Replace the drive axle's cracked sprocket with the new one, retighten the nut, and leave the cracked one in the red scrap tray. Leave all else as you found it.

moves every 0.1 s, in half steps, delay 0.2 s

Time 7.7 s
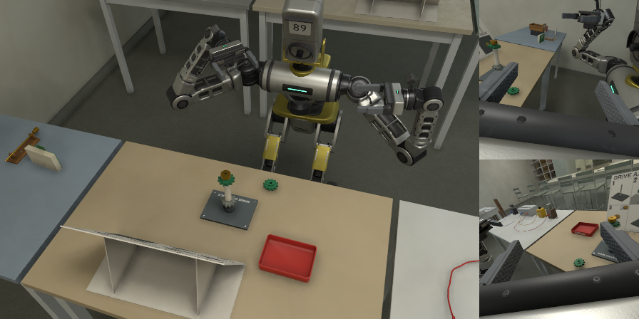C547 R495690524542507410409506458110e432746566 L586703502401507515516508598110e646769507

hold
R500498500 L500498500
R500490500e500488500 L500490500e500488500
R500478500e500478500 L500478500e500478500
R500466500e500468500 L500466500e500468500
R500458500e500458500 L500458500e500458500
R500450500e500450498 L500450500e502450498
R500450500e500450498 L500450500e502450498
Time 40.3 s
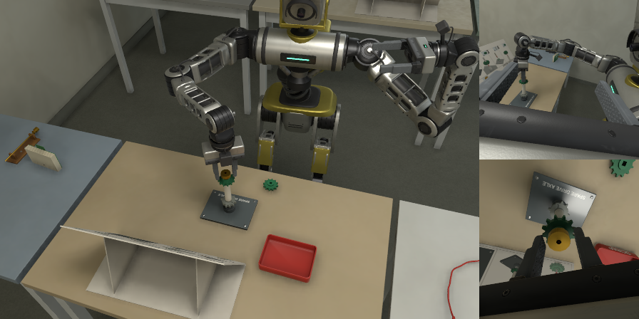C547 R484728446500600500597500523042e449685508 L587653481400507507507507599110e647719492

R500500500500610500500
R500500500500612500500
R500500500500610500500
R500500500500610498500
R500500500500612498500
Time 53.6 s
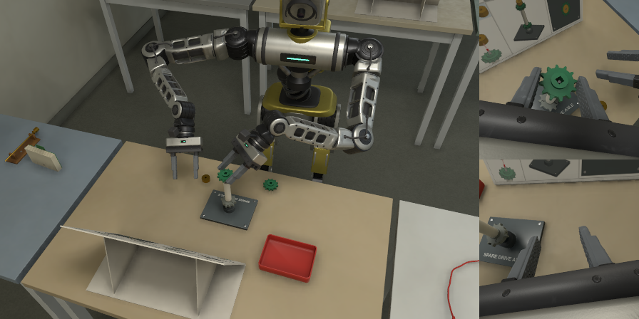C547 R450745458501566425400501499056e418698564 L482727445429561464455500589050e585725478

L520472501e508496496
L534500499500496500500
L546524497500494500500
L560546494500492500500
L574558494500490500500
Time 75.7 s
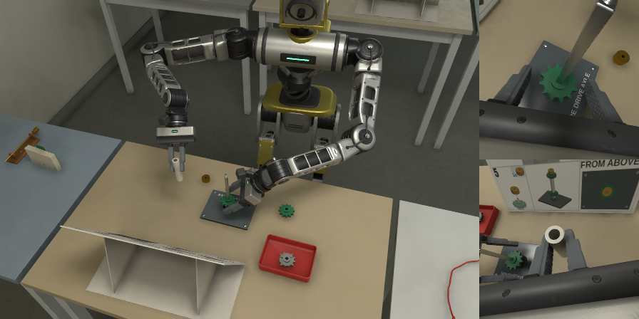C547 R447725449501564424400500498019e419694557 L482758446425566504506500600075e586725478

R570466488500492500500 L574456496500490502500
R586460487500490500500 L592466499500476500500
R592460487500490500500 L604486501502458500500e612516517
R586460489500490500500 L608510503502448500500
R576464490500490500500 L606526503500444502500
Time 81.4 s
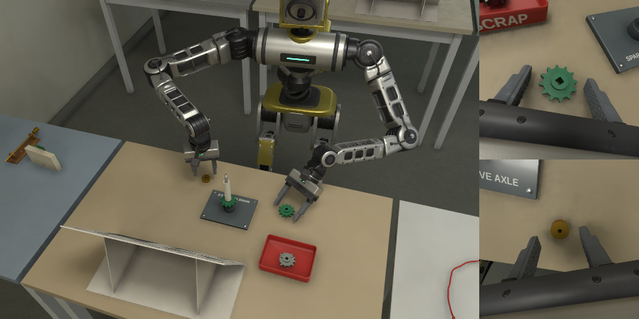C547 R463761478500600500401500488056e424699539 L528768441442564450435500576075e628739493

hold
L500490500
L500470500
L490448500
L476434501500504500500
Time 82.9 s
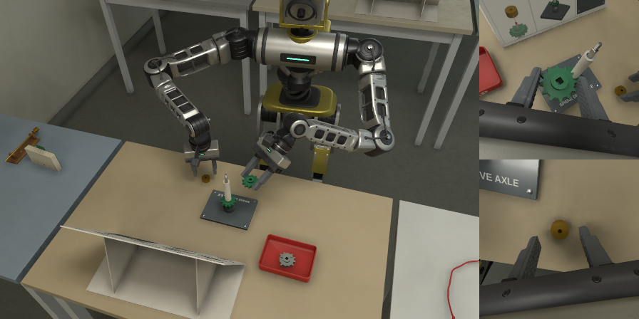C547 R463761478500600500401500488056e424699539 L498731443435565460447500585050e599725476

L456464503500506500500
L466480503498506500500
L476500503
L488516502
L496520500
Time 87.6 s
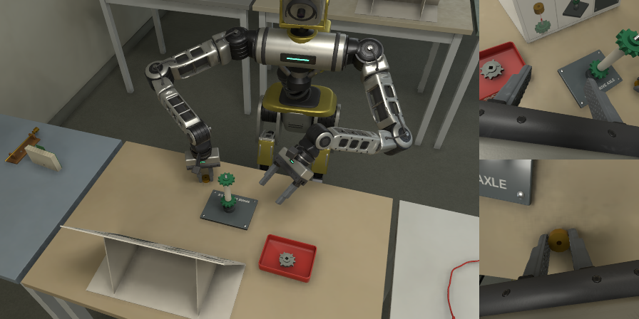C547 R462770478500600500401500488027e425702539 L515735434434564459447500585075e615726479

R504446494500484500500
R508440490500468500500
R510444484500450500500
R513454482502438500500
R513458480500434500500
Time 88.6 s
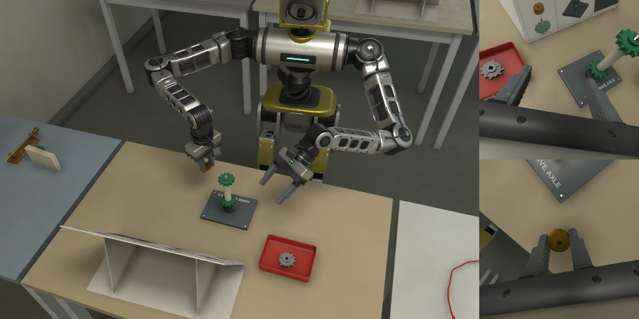C547 R467746472500600500436500424028e427693532 L515735434434564459447500585075e615726479

R513460478500434500500
R515462476500432500500
R517464476498432500500
R517466474498432500500
R519466473500432500500
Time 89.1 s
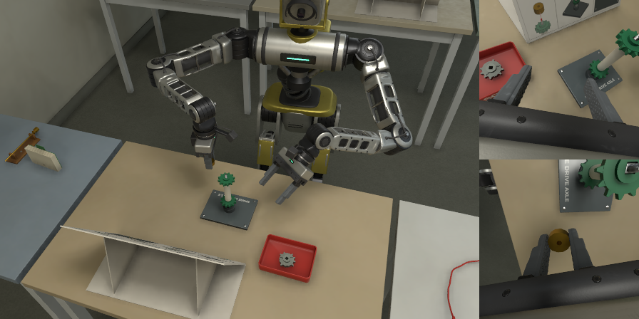C547 R471735465500600500495500400028e431689525 L515735434435564459447500585075e615726479

R519468473500432502500
R521472471500432502500
R521474469500432500500
R521476467500432500500
R521478467498432500500
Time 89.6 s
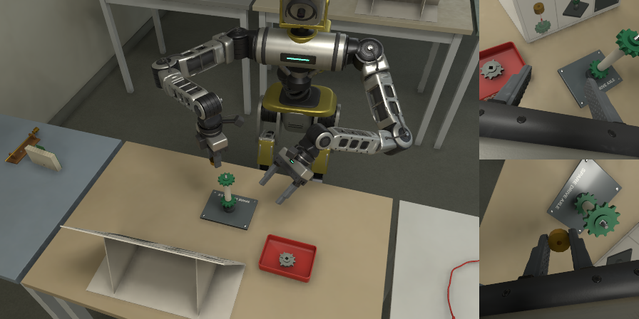C547 R476726458500600500556500417028e438685518 L515735434435564459447500585075e615726479

R523480467498434500500
R523482467500436500500
R519492473500446500500
R513506480500460500500
R506518490500478500500 L500500500
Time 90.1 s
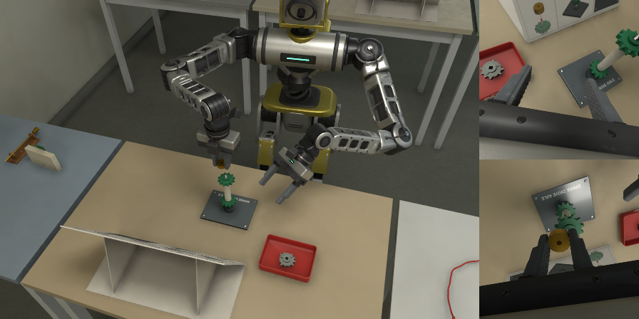C547 R482720449500600500595500467028e447682510 L515735434435564459447500585075e615726479

R504524494
R502518498
hold
hold
hold
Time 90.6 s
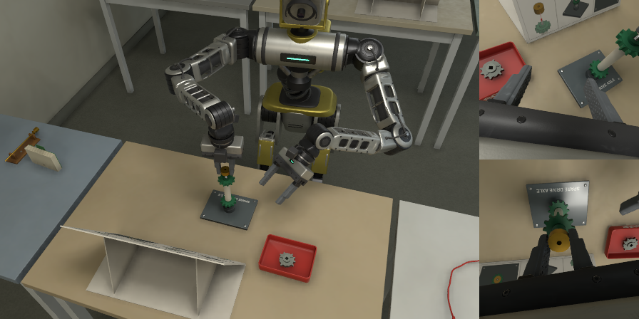C547 R484724446500600500599500486028e449684507 L515735434434564459447500585075e615726479

hold
R500506500
R498514500
R498518500
R500514500
R500508500
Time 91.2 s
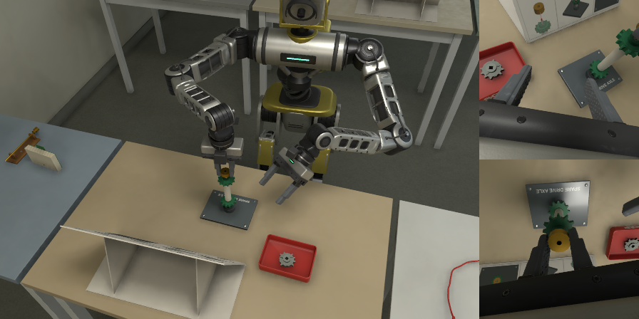C547 R484726446500600500599500486028e449685508 L515735434434564459447500585075e615726479

hold
hold
R500500498500548500500
R500500498500596500500
R500500498498612500500e498492502
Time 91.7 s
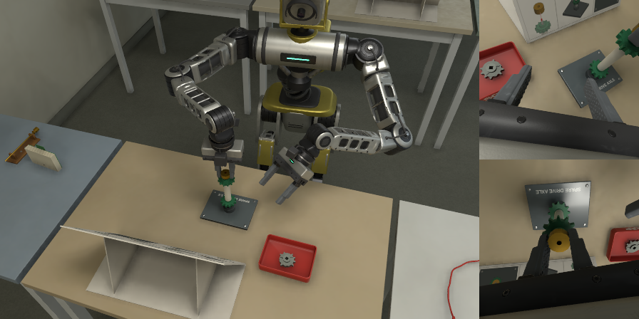C547 R484728446500600500598500481028e449686508 L515735434434564459447500585075e615726479

R500500498500614500500
R500500498500614500500
R500500500500614500500
R498500500500614500500
R498500500500614500500
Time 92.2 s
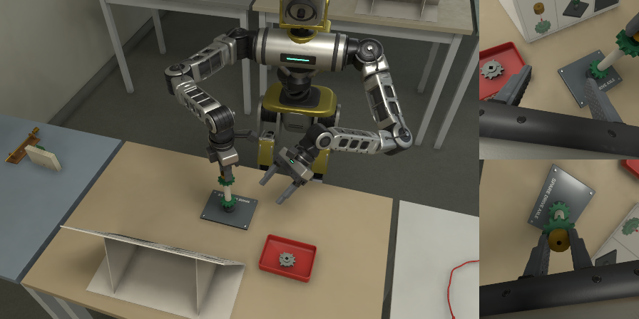C547 R484728446500600500531500405028e449685508 L515735434434564459447500585075e615726478

R500502500500614500500
R500502500500614500500
R500502500500614500500
R500502500500614500500
R500502500500614500500
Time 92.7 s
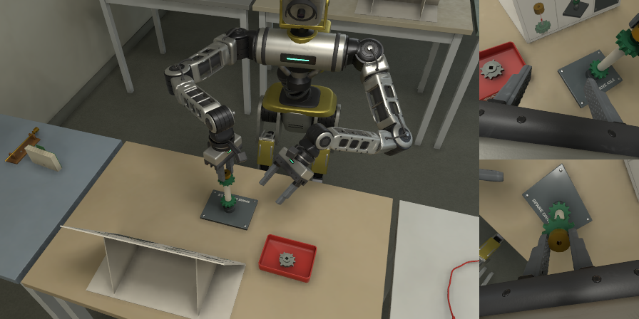C547 R484728446500600500430500428028e449685508 L515735434434564459447500585075e615726478

R500502500500614500500
R500502500500614500500
R500502500500614500500
R500502500500614498500
R500502500500614498500
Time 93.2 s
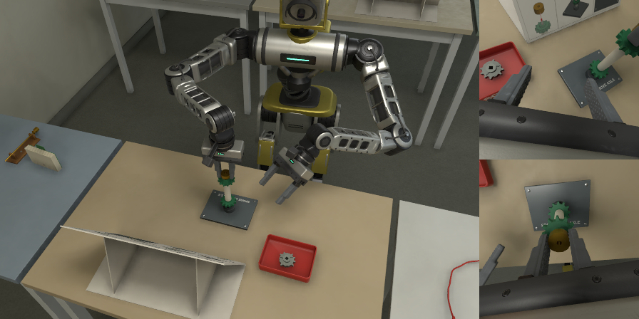C547 R484728446500600500404500528028e449685508 L515735434434564459447500585075e615726478

R500502500500614500500
R500502500500614498500
R500502500500614498500
R500502500500614500500
R500502500500614500500
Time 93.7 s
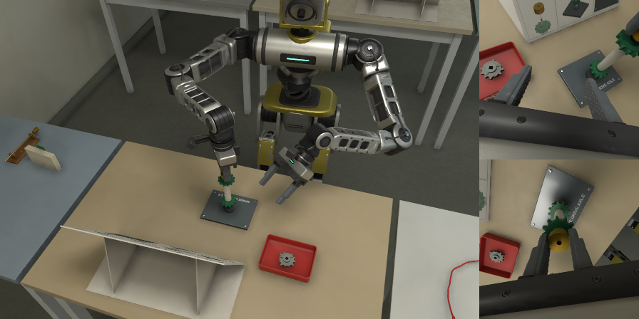C547 R484728446500600500470500595028e449685508 L515735434434564459447500585075e615726478

R500502500500606500500
R500502500500566500500
R500502500500524500500
hold
hold
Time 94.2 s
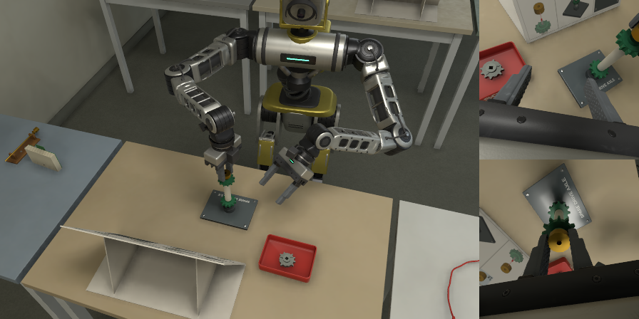C547 R484728446500600500559500580028e449685508 L515735434434564459447500585075e615726478

R500502498500498500514
hold
hold
hold
R500498500500492500500
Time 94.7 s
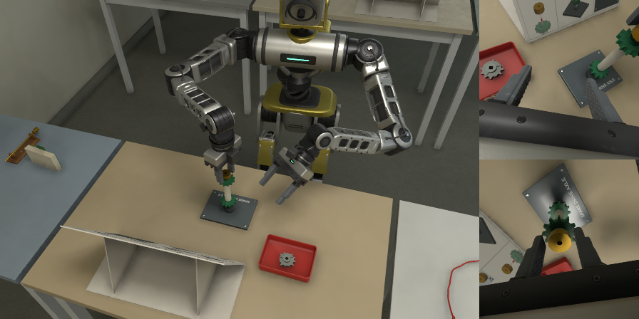C547 R484728446500600500560500580042e449685508 L515735434434564459447500585075e615726478

R500500500500454500500
R500500500500412500500
R500500500500392500500
R500500500500390500500
R500500500500390500500
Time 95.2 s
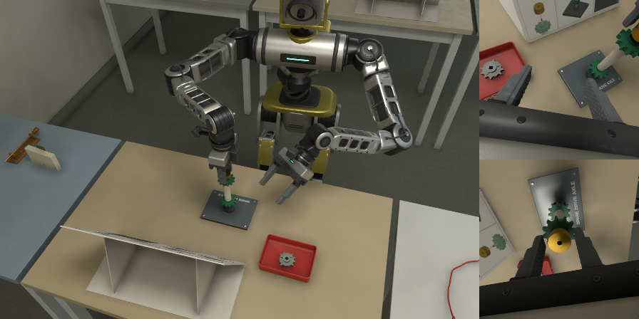C547 R484728446500600500519500598042e449685508 L515735434434564459447500585075e615726478

R500500500500388500500
R500500500500388500500
R500500500500390500500
R500500500500390500500
R500500500500388500500
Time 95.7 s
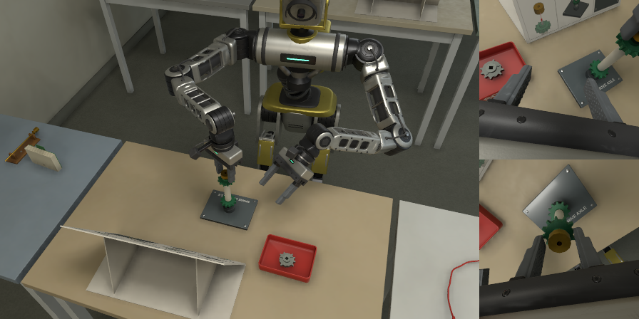C547 R484728446500600500423500564042e449685508 L515735434434564459447500585075e615726478

R500500500500388500500
R500500500500390500500
R500500500500390500500
R500500500500390500500
R500500500500390500500
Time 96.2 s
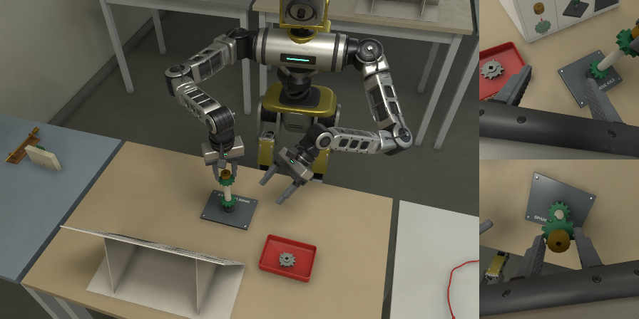C547 R484728446500600500406500465042e449686508 L515735434434564459447500585075e615726478

R500500500500388500500
R500500500500388500500
R500500500500390500500
R500500500500390500500
R500500500500390500500
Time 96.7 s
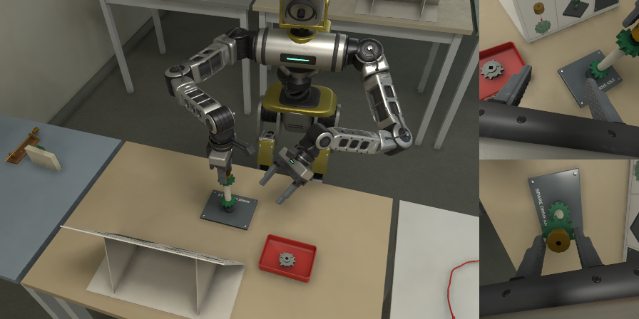C547 R484728446500600500474500403042e449686508 L515735434434564459447500585075e615726478

R500500500500390500500
R500500500500388500500
R500500500500388500500
R500500500500390500500
R500500500500390500500
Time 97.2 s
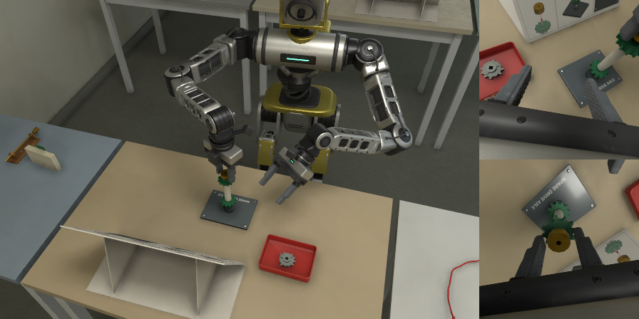C547 R484728446500600500579500438042e449686508 L515735434434564459447500585075e615726478

R500500500500398500500
R500500500500436500500
hold
R500500500500496502500
hold
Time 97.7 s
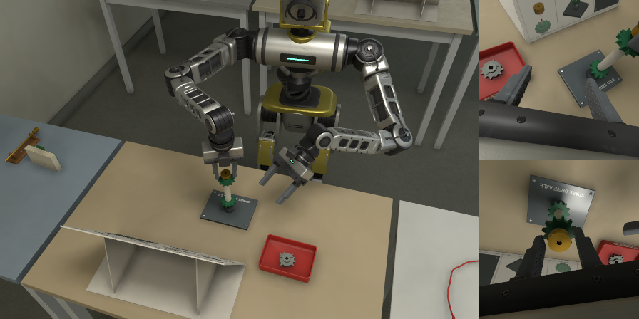C547 R484728446501600500599499513042e449686508 L515735434434564459447500585075e615726478

hold
R500500500500502500481
hold
hold
hold
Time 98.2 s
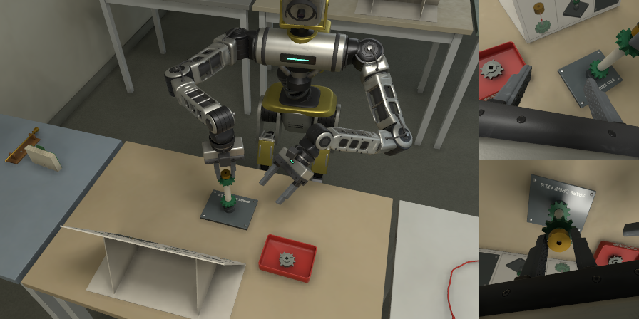C547 R484728446500600500599500514027e449686508 L515735434434564459447500585075e615726478

R500500500500508500500
R500500500500546500500e500492500
R500500500500588500500
R500500500500608498500
R500500500500610498500
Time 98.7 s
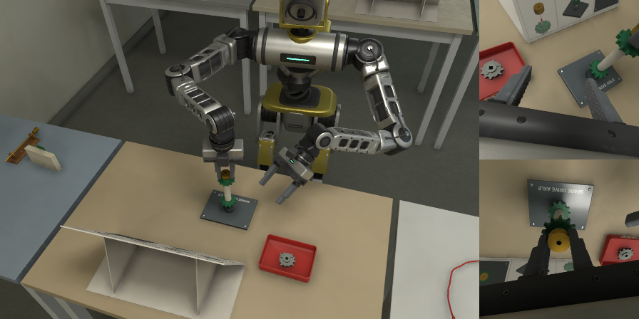C547 R484728446500600500599500490028e449685508 L515735434434564459447500585075e615726478

R500500500500610500500
R500500500500612500500
R500500500500612500500
R500500500500610500500
R500500500500610500500
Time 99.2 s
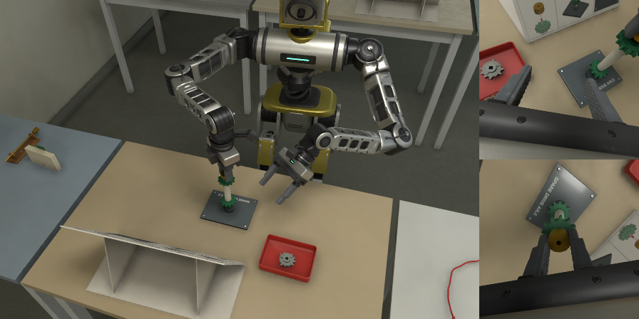C547 R484728446500600500550500413028e449685508 L515735434434564459447500585075e615726479

R500500500500612500500
R500500500500612500500
R500500500500612500500
R500500498500610500500
R500500498500610500500
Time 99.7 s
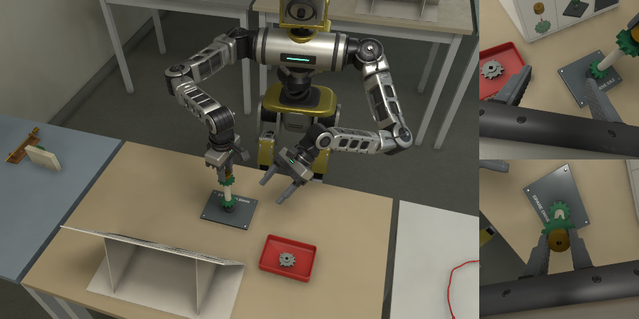C547 R484728446500600500440500420028e449685508 L515735434434564459447500585075e615726479

R500500498500612500500
R500500498500612500500
R500500498500612500500
R500500498500612500500
R500500498500610500500
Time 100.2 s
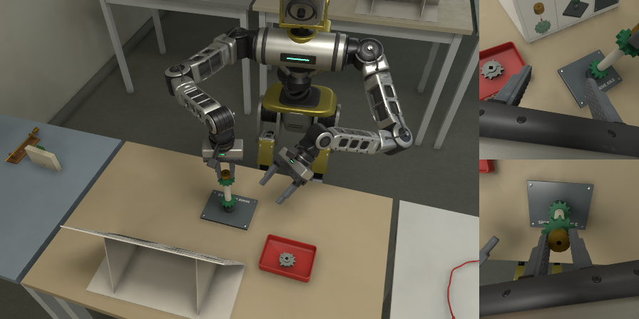C547 R484728446500600500400500503028e449685508 L515735434434564459447500585075e615726479

R500500498500610500500
R500500498500612500500e498490504
R500500498500612500500
R498500500500610500500
R498500500500610500500
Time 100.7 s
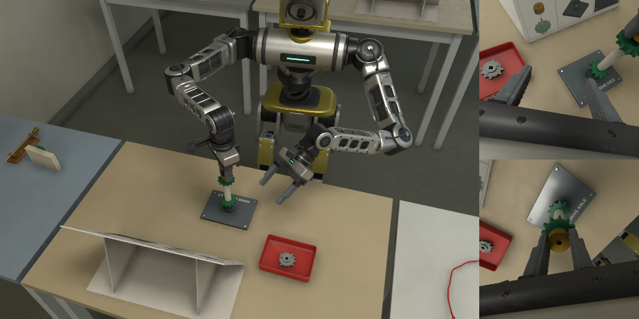C547 R484728446500600500463500593028e449685508 L515735434434564459447500585075e615726479

R498500500500612500500
R500500500500604500500
R500500500500564500500
R500500500500522500500
hold
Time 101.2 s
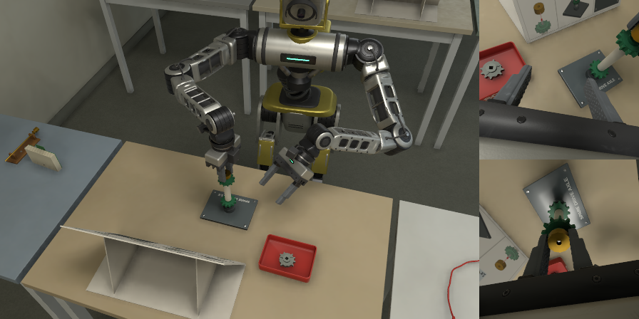C547 R484728446500600500557500582028e449684508 L515735434434564459447500585075e615726478

hold
R500500500500500500514
hold
hold
hold
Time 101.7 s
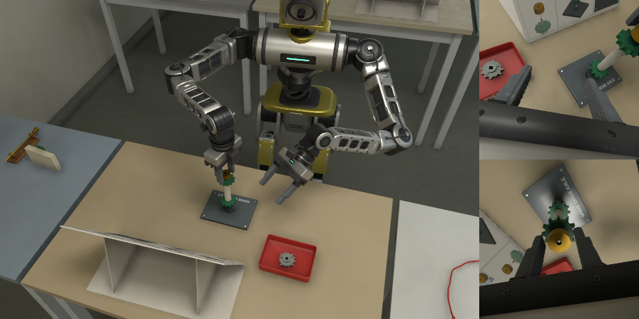C547 R484728446500600500560500580042e449684508 L515735434434564459447500585075e615726478

R500500500500492500500
R500500500500452500500
R500500500500412500500
R500500500500394500500
R500500500500390500500
R500500500500388500500
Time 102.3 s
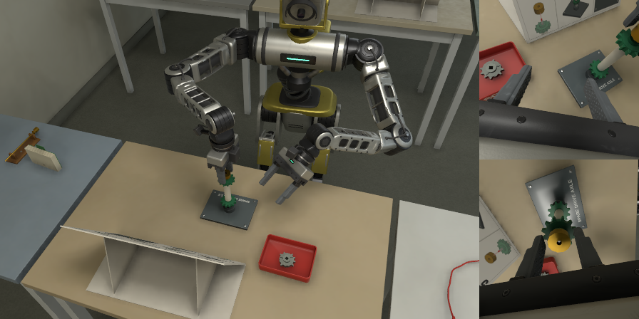C547 R484728446500600500539500592042e449684508 L515735434434564459447500585075e615726478

R500500500500388500500
R500500500500390500500
R500500500500390500500
R500500500498390500500
R500500500498388500500
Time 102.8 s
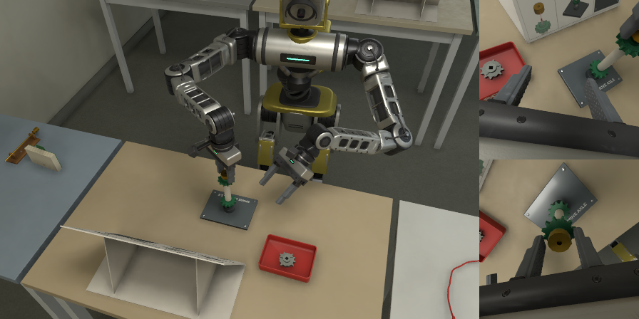C547 R484728446500600500431500573042e449685508 L515735434434564459447500585075e615726478

R498500500500388500500
R500500500500390500500
R500500500500390500500
R500500500500390500500
R500500500500390500500
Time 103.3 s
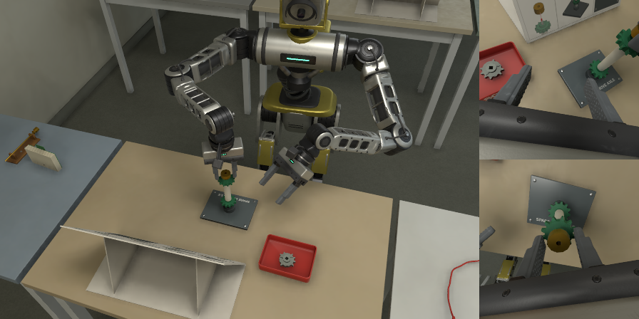C547 R484728446500600500403501476042e449685508 L515735434434564459447500585075e615726478

R500500500498388500500
R500500500498388500500
R500500500500390500500
R500500500500390500500
R500500500500390500500
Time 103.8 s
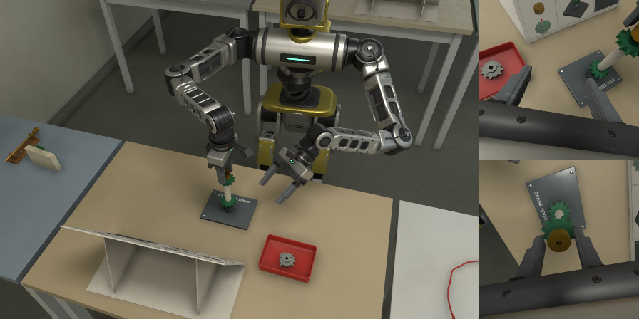C547 R484728446500600500474500403042e449685508 L515735434434564459447500585075e615726478

R500500500500388500500
R500500500500388500500
R500500500500390500500
R500500500500390500500
R500500500500390500500
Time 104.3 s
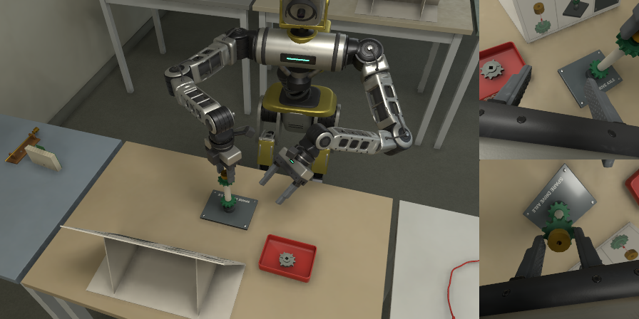C547 R484728446500600500571500430042e449686508 L515735434434564459447500585075e615726478

R500500500500396500500
R500500500500436500500
R500500500500478500500
hold
hold
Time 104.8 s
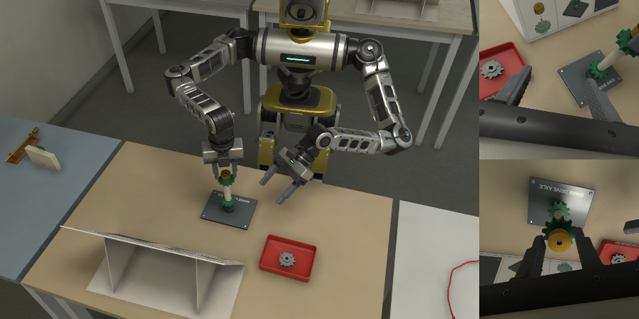C547 R484728446501600500599499510042e449686508 L515735434434564459447500585075e615726478

R500500500500502502481
hold
R500500500500500500500
hold
R500500500500508500500
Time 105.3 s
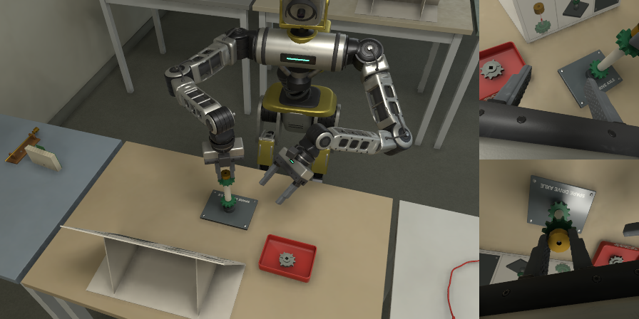C547 R484728446500600500599500514027e449686508 L515735434434564459447500585075e615726478

R500500500500546500500
R500500500500588500500
R500500500500608500500
R500500500500610500500
R500500500500610500500
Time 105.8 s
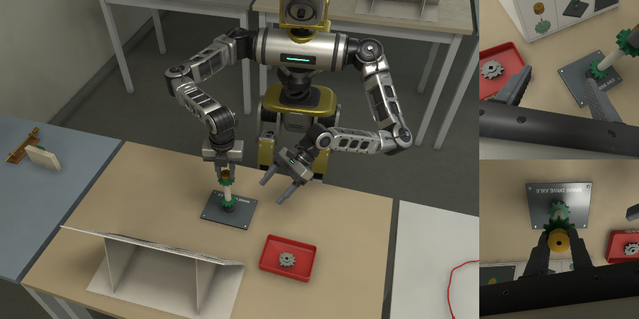C547 R484728446500600500599500489028e449686508 L515735434434564459447500585075e615726478

R500500500500612500500e500492500
R500500500500612500500
R500500500500610500500
R500500500500610500500
R500500500500612500500
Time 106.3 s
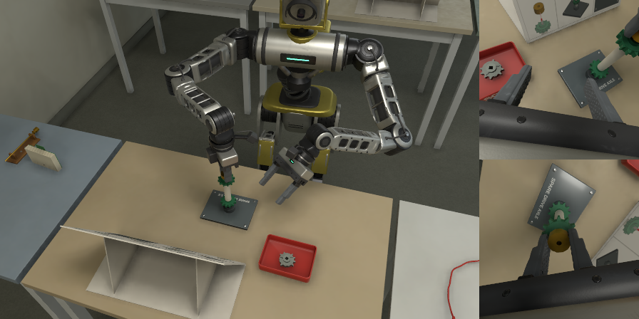C547 R484728446500600500540500408028e449685508 L515735434434564459447500585075e615726478

R500500500500612500500
R500500500500610500500
R500500500500610500500
R500500500500612500500
R500500500500612500500
